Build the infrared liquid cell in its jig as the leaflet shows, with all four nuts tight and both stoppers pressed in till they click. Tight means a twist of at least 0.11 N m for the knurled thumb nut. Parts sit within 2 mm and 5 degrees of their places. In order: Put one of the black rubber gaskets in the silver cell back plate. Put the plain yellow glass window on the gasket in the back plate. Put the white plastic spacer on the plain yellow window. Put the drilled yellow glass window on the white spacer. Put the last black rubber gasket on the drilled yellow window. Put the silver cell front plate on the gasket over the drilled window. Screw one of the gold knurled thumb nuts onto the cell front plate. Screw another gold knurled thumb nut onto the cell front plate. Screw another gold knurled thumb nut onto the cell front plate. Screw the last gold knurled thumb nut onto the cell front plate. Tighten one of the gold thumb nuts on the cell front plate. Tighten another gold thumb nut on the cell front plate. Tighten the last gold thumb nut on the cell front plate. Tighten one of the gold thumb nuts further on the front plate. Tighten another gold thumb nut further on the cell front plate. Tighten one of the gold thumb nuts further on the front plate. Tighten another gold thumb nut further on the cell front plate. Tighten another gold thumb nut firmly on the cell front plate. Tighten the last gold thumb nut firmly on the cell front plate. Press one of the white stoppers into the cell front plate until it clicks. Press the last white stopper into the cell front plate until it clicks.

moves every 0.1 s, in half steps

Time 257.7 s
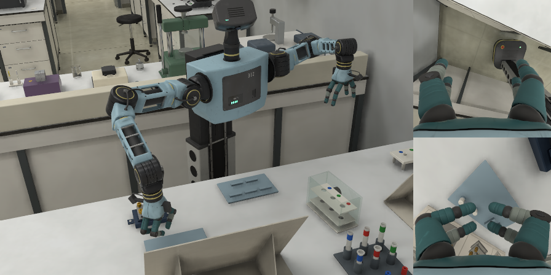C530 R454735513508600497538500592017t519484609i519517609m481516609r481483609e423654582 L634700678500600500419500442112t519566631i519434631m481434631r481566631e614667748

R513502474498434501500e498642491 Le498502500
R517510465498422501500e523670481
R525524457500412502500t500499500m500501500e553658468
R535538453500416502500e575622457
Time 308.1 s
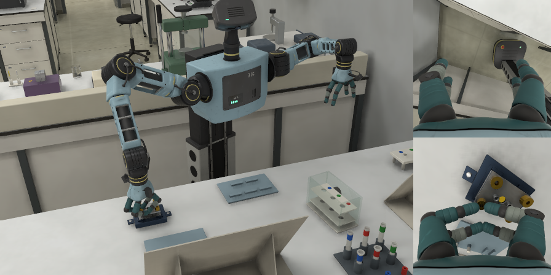C530 R437740544503600498568500573006t519489609i519511609m481506608r481496608e421633599 L634700678500600500419500442112t519566631i519434631m481434631r481566631e614667748

hold
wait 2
Rt500504497i500493495m500495496r500505496
R500500502500498500500t500501499i500499499m500499499r500501499
Rt500498500i500502500m500502500r500498500
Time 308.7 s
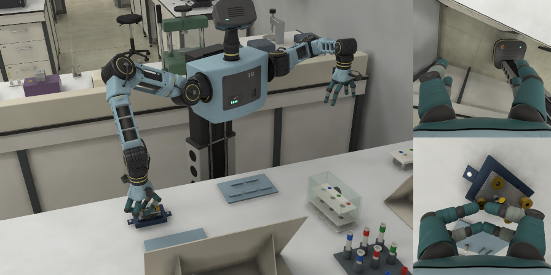C530 R437740544503600498566500575006t519488609i519511609m481507608r481495608e420633599 L634700678500600500419500442112t519566631i519434631m481434631r481566631e614667748

R500498502t500496500i500504500m500504500r500496500
R501492502500494500500t500495500i500505500m500504500r500496500
R505484505500486500500t500498500i500503500m500506500r500493500
R513484516500462500500r500493500
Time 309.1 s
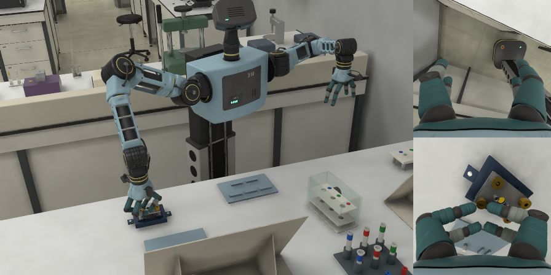C530 R437740544503600498564500577014t519484608i519515609m481511608r481491608e420633599 L634700678500600500419500442112t519566631i519434631m481434631r481566631e614667748

R519490530500432500500m500504501r500495501
R527496542500402500500t500500501r500497501
R530498551498382500500
R531500555500370500500
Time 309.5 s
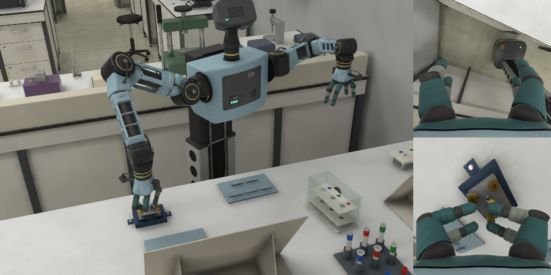C530 R441738550503600499524500597014t519485609i519515609m481515609r481486609e420631603 L634700678500600500419500442112t519566631i519434631m481434631r481566631e614667748

R528500559500366498500
R525500558500364498500
R521500557500366498500
R516500550500378500500
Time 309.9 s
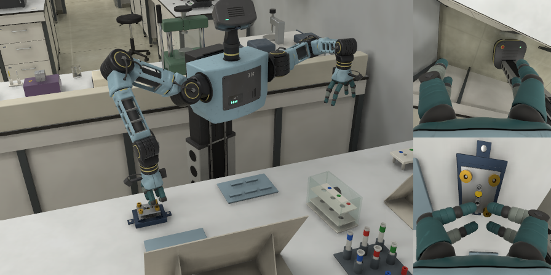C530 R445738559503600501452500588014t519485609i519515609m481515609r481485609e418631607 L634700678500600500419500442112t519566631i519434631m481434631r481566631e614667748

R512502542500394500500e493500521
R507508529500426500500e493506511
R504514517502454500500
R502514507
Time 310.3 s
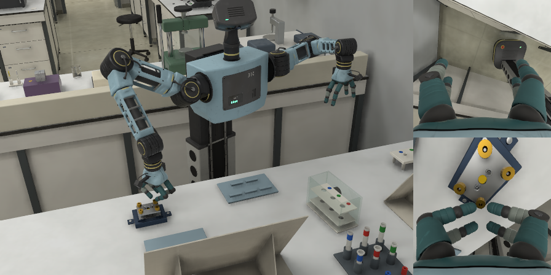C530 R447739564502600502417500556014t519485609i519515609m481515609r481485609e417631609 L634700678500600500419500442112t519566631i519434631m481434631r481566631e614667748

hold
hold
R500500502
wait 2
R500500502499502498500
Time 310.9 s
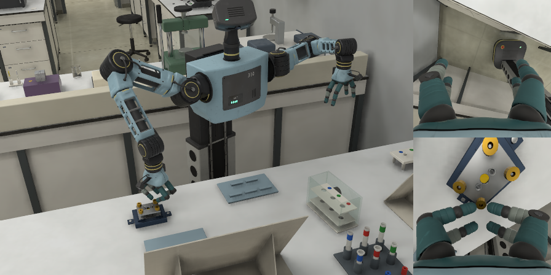C530 R447741565501600503415499553014t519485609i519515609m481515609r481485609e417632608 L634700678500600500419500442112t519566631i519434631m481434631r481566631e614667748

Rt500505499i500495500m500495500r500505500
hold
R500500500500502500500t500505500m500495500r500505500
Rt500499500i500495500m500495500r500505500
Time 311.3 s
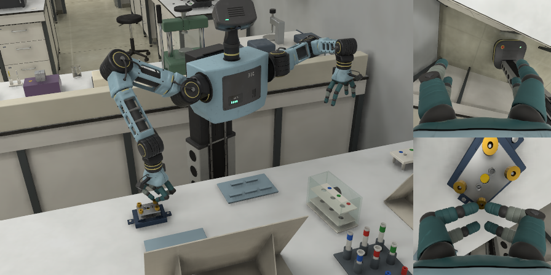C530 R447741564502600503415501553007t519488609i519511609m481511609r481490609e417632609 L634700678500600500419500442112t519566631i519434631m481434631r481566631e614667748

R500500502500504500500i500501500m500495500r500505500
Ri500501500m500495500r500505500
R500502500500506500500t500503499i500498499m500499499r500501499
R502500499500516500500t500504498i500495497m500498497r500502497
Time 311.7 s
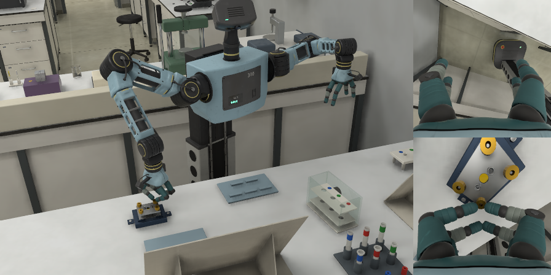C530 R447741565502600503416500555008t519487609i519511609m481507610r481493610e417631609 L634700678500600500419500442112t519566631i519434631m481434631r481566631e614667748

R505500497500532500500
R505500497500542500500t500503499i500496498
R505502495500548498500i500496498m500497498r500503498
R505502495500550498500t500504498i500495497m500497498r500503498
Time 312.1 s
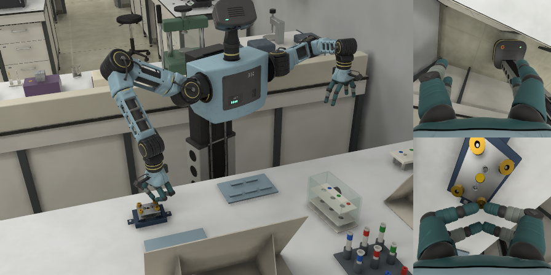C530 R448740564503600502429500570005t519489608i519510608m481506608r481494608e418631608 L634700678500600500419500442112t519566631i519434631m481434631r481566631e614667748

R503502495500548500500i500494497m500496498r500504498
R503502495500540500500
R501502496500530500500t500505497i500493496m500495497r500505497
R500502498500522500500
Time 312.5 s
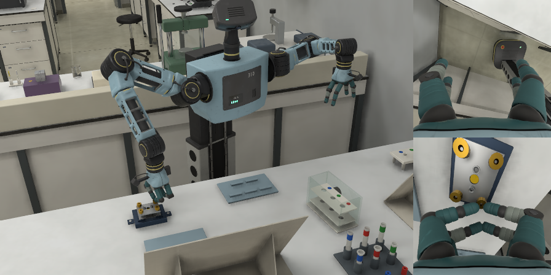C530 R449740563503600501447501585005t519489609i519510608m481506608r481494608e418631607 L634700678500600500419500442112t519566631i519434631m481434631r481566631e614667748

R500502498500518498500t500506496i500492494m500494495r500506495
R499502498500518498500
R499502498500518498500t500507496i500491494m500493495r500507495
R499502498500518500500i500490493m500493494r500507494
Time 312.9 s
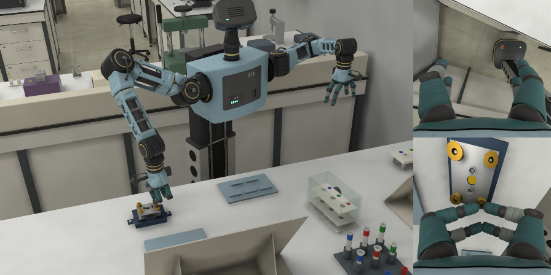C530 R449740563504600501455501590005t519489609i519510608m481506607r481494607e419631607 L634700678500600500419500442112t519566631i519434631m481434631r481566631e614667748

R499502498500516500500
R499502498500516500500
R499502498500516500500
R499502498500516500500
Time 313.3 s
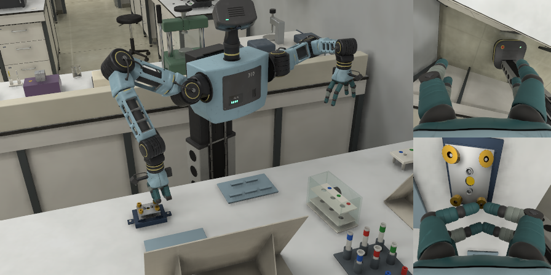C530 R449740562503600501464501593005t519489609i519510609m481505607r481495607e419630606 L634700678500600500419500442112t519566631i519434631m481434631r481566631e614667748

R499502498500518500500
R499502496500528498500
R499502496500536498500t500508494i500489492m500492494r500508494
R499502496500534498500
